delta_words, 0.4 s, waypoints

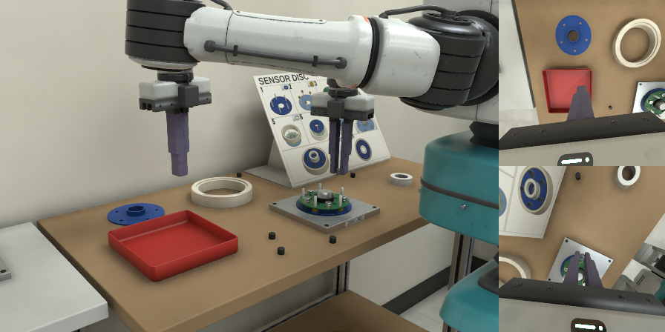R 202 316 1038, 1 100 0, 84 0 -55, 12. L -131 264 863, 0 100 0, 68 0 73, 0. Base. Camera 1236, 0 29 96, 100 0 0

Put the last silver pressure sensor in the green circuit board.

R left 19 down 8 near 27 tipaway 0 close 12 L right 0 B500500500
